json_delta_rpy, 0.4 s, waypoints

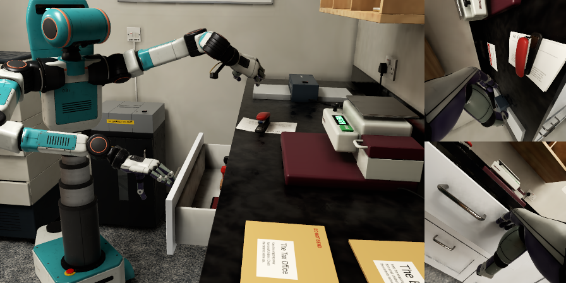R 647 26 805, 29 30 -91, 65 64 41, 93, tips 15 -10 122, 21 103 119, 4 105 123, -13 106 119, -28 102 98. L 533 485 1077, -56 61 -56, -79 -60 13, 56, tips 15 -12 122, 21 -83 123, 4 -83 123, -12 -83 120, -28 -85 106. Camera 1668 -585 1354, -74 59 -32, 62 79 1

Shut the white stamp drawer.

{"right": {"position": {"x": 63.4, "y": 64.2, "z": 0.0}, "rotation": {"roll": 3.2, "pitch": -3.6, "yaw": -0.1}, "thumb": {"thumb_x": -0.2, "thumb_y": 0.4, "thumb_z": 0.1}, "index": {"index_x": 0.0, "index_y": 0.0, "index_z": -0.1}, "middle": {"middle_x": 0.0, "middle_y": 5.5, "middle_z": -1.5}, "ring": {"ring_x": -0.5, "ring_y": 5.1, "ring_z": -2.3}}, "left": {"position": {"x": 0.9, "y": -0.2, "z": 0.1}, "rotation": {"roll": 0.0, "pitch": 0.1, "yaw": 0.0}, "thumb": {"thumb_x": -0.1, "thumb_y": 0.9, "thumb_z": 0.0}, "middle": {"middle_x": 0.0, "middle_y": 0.9, "middle_z": -0.1}, "ring": {"ring_x": 0.0, "ring_y": -0.2, "ring_z": 0.0}, "little": {"little_x": 0.0, "little_y": 0.3, "little_z": 0.1}}}
